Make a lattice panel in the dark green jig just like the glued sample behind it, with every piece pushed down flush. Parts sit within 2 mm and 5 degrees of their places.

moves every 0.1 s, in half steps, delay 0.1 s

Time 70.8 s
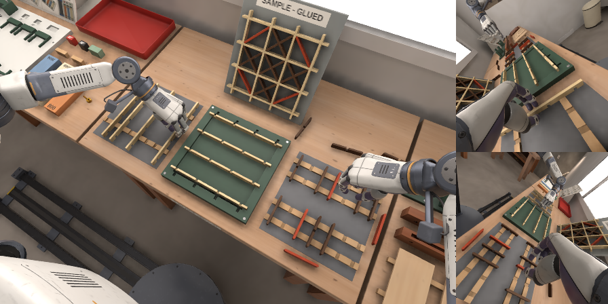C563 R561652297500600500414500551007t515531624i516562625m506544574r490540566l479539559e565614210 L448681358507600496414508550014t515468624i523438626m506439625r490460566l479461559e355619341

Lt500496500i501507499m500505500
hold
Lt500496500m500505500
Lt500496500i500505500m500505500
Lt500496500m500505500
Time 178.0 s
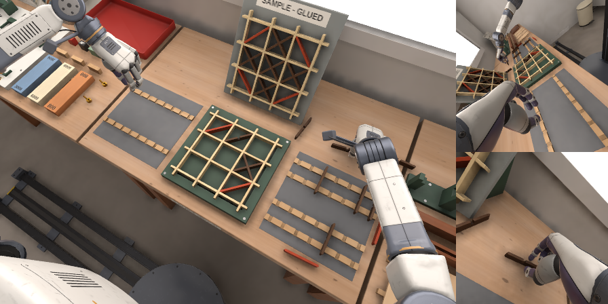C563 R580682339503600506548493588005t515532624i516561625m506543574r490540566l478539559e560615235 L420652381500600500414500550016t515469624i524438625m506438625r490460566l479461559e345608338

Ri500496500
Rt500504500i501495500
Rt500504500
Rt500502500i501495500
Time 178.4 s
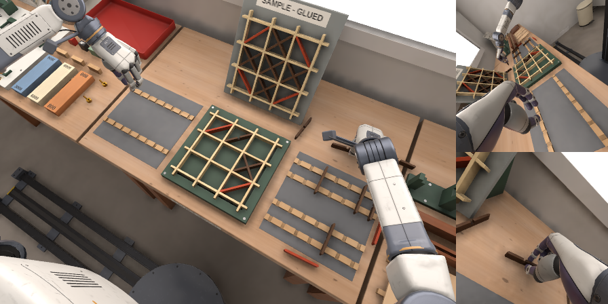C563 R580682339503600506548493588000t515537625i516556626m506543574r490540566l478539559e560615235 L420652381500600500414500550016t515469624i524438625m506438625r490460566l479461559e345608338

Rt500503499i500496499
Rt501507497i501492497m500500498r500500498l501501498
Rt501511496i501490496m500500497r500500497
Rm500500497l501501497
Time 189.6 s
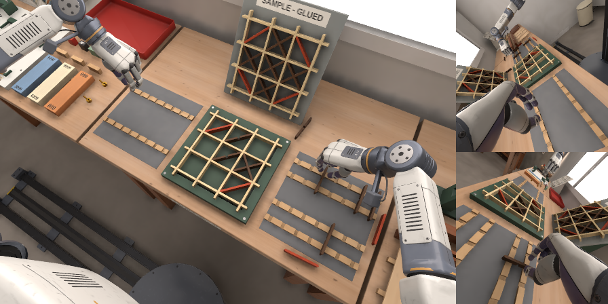C563 R556677320493600504421492561004t515533624i516561626m506543574r490540566l479539560e561620228 L420652381500600500414500550016t515469624i524438625m506438625r490460566l479461559e345608338

R500522500
R500516500
R500510500
hold
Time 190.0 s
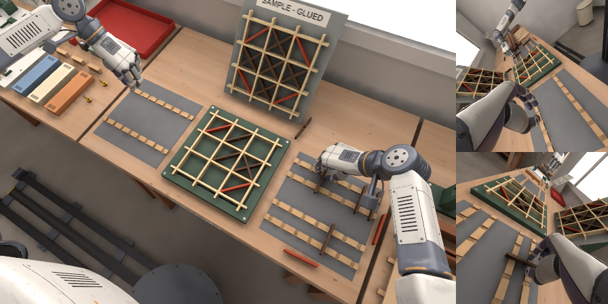C563 R556681320493600504421492561004t515533624i516561626m506543574r490540566l479539560e561621229 L420652381500600500414500550016t515469624i524438625m506438625r490460566l479461559e345608338

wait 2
Rt500504500i501495500
hold
Ri500494500
Rt500504500i500494500
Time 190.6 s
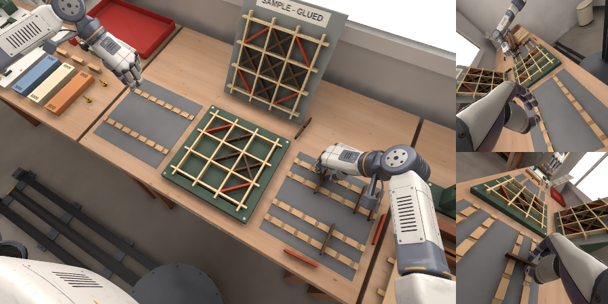C563 R556681320493600504421492561000t515536624i517557626m506543574r490540566l479539560e561621229 L420652381500600500414500550016t515469624i524438625m506438625r490460566l479461559e345608338

Ri500494500
Rt500501500i501497499
Rt500505498i501493497m500500499r500500499l500500499
R500502500t501510496i502491496m500500497r500500497l500500497
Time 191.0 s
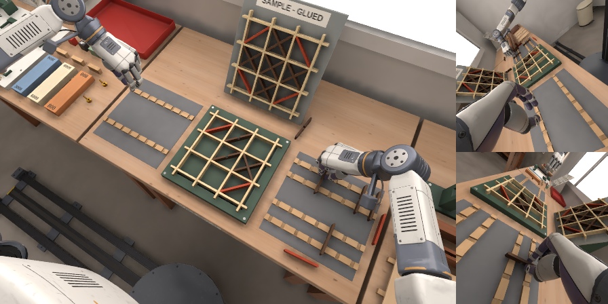C563 R556681320493600504421492561000t515536625i516553626m506543574r490540566l479539560e561621229 L420652381500600500414500550016t515469624i524438625m506438625r490460566l479461559e345608338

Rt501513495i501492496l501500497
Ri501493497m500500497r500500497
Rt501512497i501493497m500500497r500500497l501501497
Ri501493497m500500497
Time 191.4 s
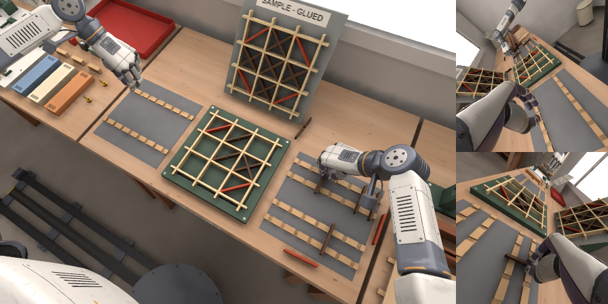C563 R556681320493600504421492561000t515536624i517551625m506543571r490540563l479539557e561621229 L419652381500600500413500550016t515469624i524438625m506438625r490460566l479461559e345608338

Ri501493497m500500497r500500497
Ri501494497m500500497l501499499
Rt502512496i501495498
hold
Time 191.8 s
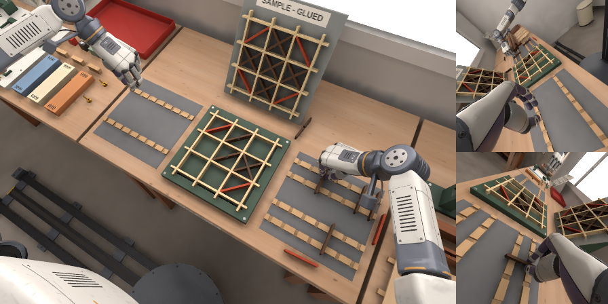C563 R556681320493600504421492561000t515536625i517551625m506543567r490540560l479539554e561621229 L420652381500600500414500550016t515469624i524438625m506438625r490460566l479461559e345608338

Rl501499500
Rt501511496
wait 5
R500498500e500490502
R500490500
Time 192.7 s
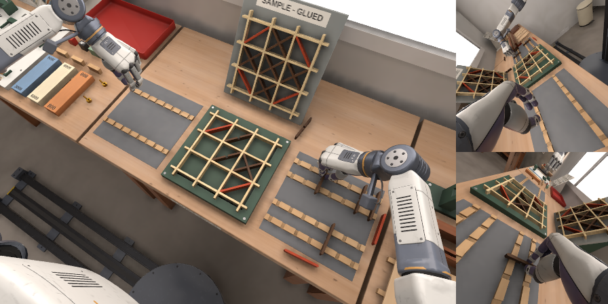C563 R556681320493600504421492561000t515536624i517552626m506543567r490540560l480539554e561621229 L420652381500600500414500550016t515469624i524438625m506438625r490460566l479461559e345608338

R500476500
R494462500500498500500
R475446506500492500500
R451442512498484498500
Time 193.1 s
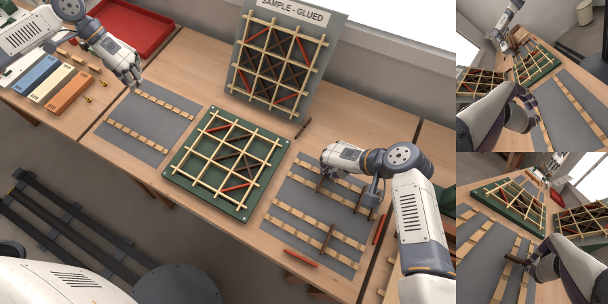C563 R555676320493600504421492560000t515536624i517552626m506543567r490540560l480539554e561618228 L420652381500600500414500550016t515469624i524438625m506438625r490460566l479461559e345607338

R418458522496474496500
R396478526496466494500e482484553
R383494529496460494500e473490564
R383498529496460494500e469490566
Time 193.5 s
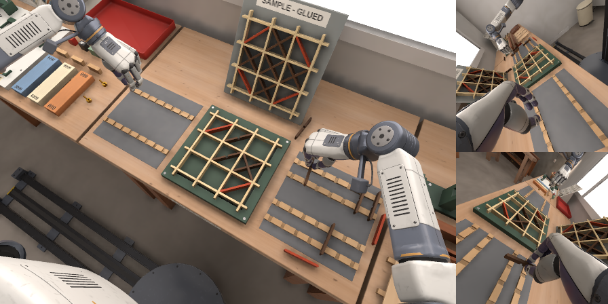C563 R539668324496600501411496545000t515536624i517552626m506543567r490540560l480539554e559614237 L420652381500600500414500550016t515469624i524438625m506438625r490460566l479461559e345607338

R383500529498460494500e462494573
R383500529498460494500e456494573
R381498529498458494500
R384502527498460494500
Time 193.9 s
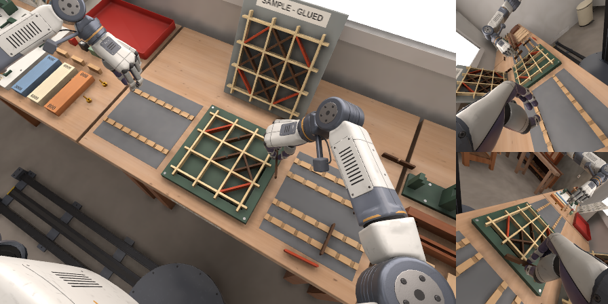C563 R517668330500600499402501519000t514536624i517552626m506543567r490540560l480539554e550613252 L420652381500600500414500550016t515469624i524438625m506438625r490460566l479461559e345608338

R390502526500462494500
R400502524500466494500e439494566
R414508520500472496500
R433512517500480496500
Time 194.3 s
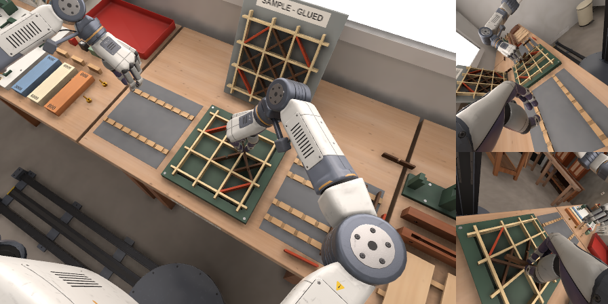C563 R496669336505600499400505493000t514536624i517552626m506543567r490540560l480539554e539613266 L420652381500600500414500550016t515469624i524438625m506438625r490460566l479461559e345608338

R453520510
R471520508500496500500
R486518503
R494512502
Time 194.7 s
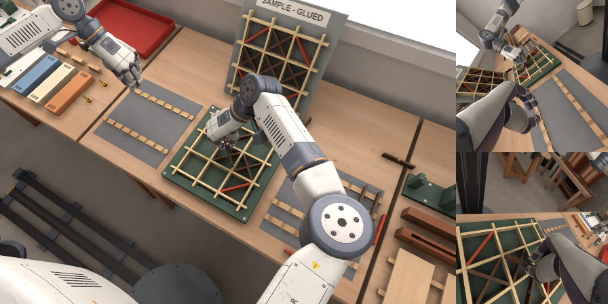C563 R487672338506600499401506487000t514536624i517552626m506543567r490540560l480539554e534615270 L420652381500600500414500550016t515469624i524438625m506438625r490460566l479461559e345608338

R500506500502500500500
R500502500
hold
hold
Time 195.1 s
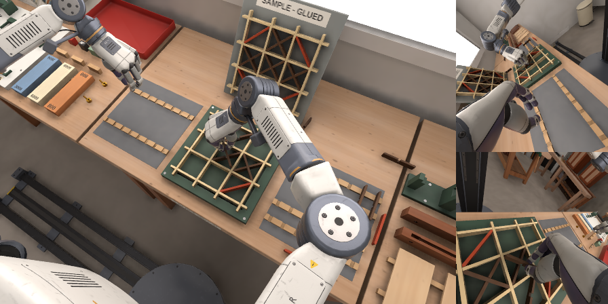C563 R487673338506600500401506486000t514536624i517552626m506543567r490540560l480539554e534616270 L420652381500600500414500550016t515469624i524438625m506438625r490460566l479461559e345608338

hold
R502500500500502506500
R502498500499504512500
R504498502499506516500
R504498502499506516500
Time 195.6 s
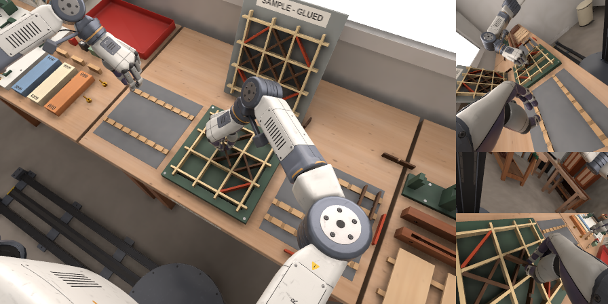C563 R487673338500600500401500489000t514536624i517552626m506543567r490540560l480539554e535618269 L420652381500600500414500550016t515469624i524438625m506438625r490460566l479461559e345608338

hold
hold
hold
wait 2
R500500498508500503500
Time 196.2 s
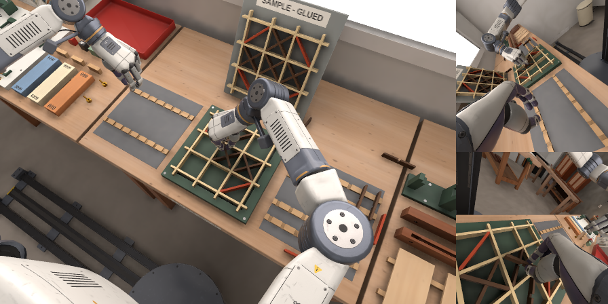C563 R487673339495600499401495490000t514536624i517552626m506543567r490540560l480539554e536619268 L420652381500600500413500550016t515469624i524438625m506438625r490460566l479461559e345608338

R498500496514500503500
R500502494514500503500
R500504498
R500506500
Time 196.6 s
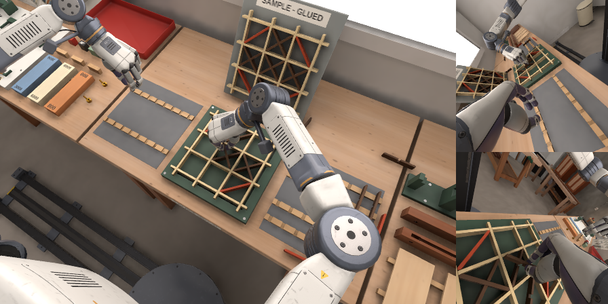C563 R487673338494600507401495490000t514536624i517552626m506543567r490540560l480539554e539620265 L420652381500600500414500550016t515469624i524438625m506438625r490460566l479461559e345608338

R498506502
R500506498
R502506496e502494500
R502506496
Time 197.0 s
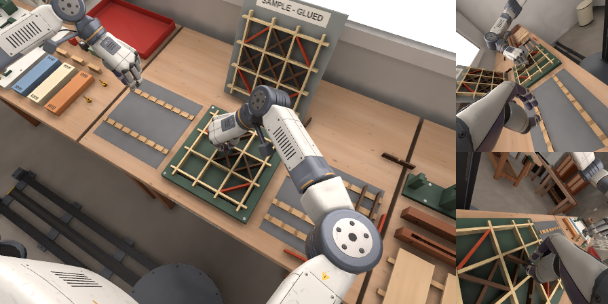C563 R487674338494600507401494490000t514536624i517552626m506543567r490540560l480539554e539620265 L419652381500600500413500550016t515469624i524438625m506438625r490460566l479461559e345608338

R500506498
R498508502496500500500
R498508504492500497500
hold
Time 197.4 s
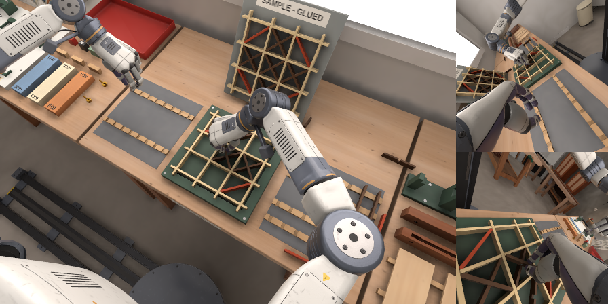C563 R487676338494600505401494490000t514536624i517552626m506543567r490540560l480539554e538620266 L420652381500600500414500550016t515469624i524438625m506438625r490460566l479461559e345608338

hold
hold
hold
hold
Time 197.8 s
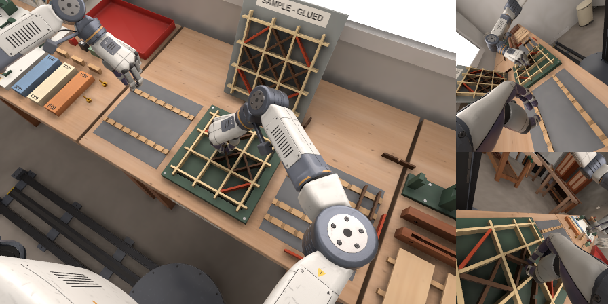C563 R487676338495600503401495490000t514536624i517552626m506543567r490540560l480539554e537620266 L420652381500600500414500550016t515469624i524438625m506438625r490460566l479461559e345608338

R500502502498500500500
R500506502496500500500
R500508502494500500500
R500508500494500498500
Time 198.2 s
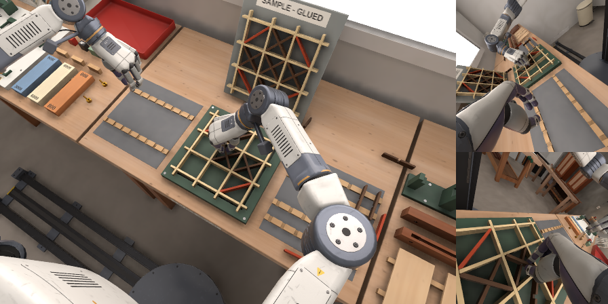C563 R487677338495600502401495490000t514536624i517552626m506543567r490540560l480539554e536621267 L420652381500600500414500550016t515469624i524438625m506438625r490460566l479461559e345608338

R500510500
R500510500
R500508500
hold
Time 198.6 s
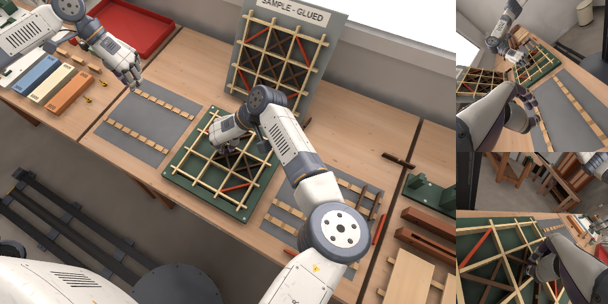C563 R487678338496600500401496490000t514536624i517552626m506543567r490540560l480539554e535621268 L420652381500600500414500550016t515469624i524438625m506438625r490460566l479461559e345608338

hold
hold
hold
Rt501506498i501496499l500499500
Rt501500500i500501500l500500501
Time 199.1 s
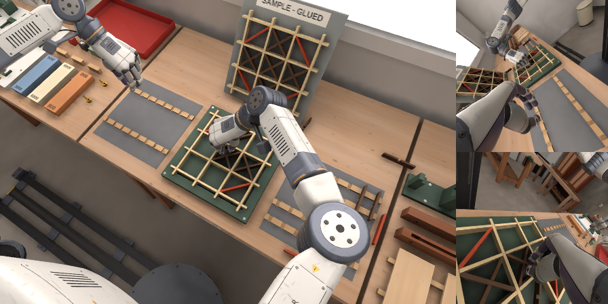C563 R487679338496600500401496490000t514536624i517552626m506543567r490540560l480539554e535621268 L420652381500600500414500550016t515469624i524438625m506438625r490460566l479461559e345608338

Rt500498500i500502501l500501500
Rt500496500i499504501l500501500
Rt500493500i497516502m500500502r500500502l500500501
Rt501493500i498514500m500500505
